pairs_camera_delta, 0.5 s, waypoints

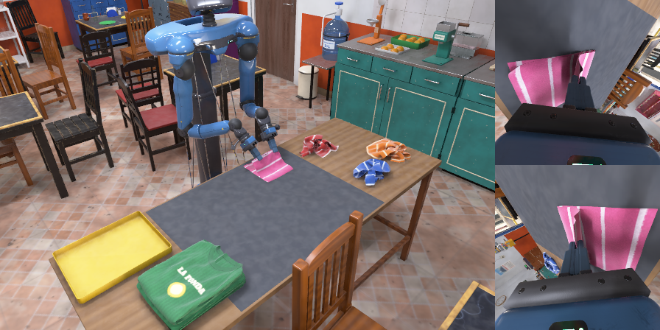R 64 -36 2032, 59 81 5, -44 27 85, 2. L 152 -81 2093, 32 94 -12, 44 -26 -86, 2. Base. Camera 1981, -3 -83 -56

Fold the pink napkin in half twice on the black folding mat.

R: position x=-17 y=+8 z=+29 rotation rx=-4.8 ry=+2.6 rz=-3.5 grip=-2 | L: position x=-16 y=+9 z=+29 rotation rx=-5.3 ry=+2.6 rz=-3.5 grip=-2 | base forward=+0 left=+0 turn_left=+0.0
